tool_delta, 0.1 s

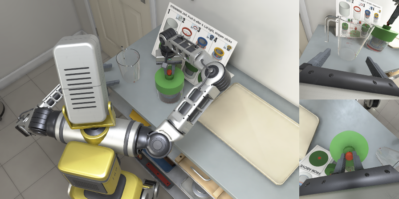R 14 1053 909, 0 100 0, -100 0 1, 22. L -267 1160 1004, 89 26 37, 38 -1 -93, 110. Base. Camera 1229, -6 81 58, 100 7 0

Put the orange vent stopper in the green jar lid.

R500500502500500500490 B500500500
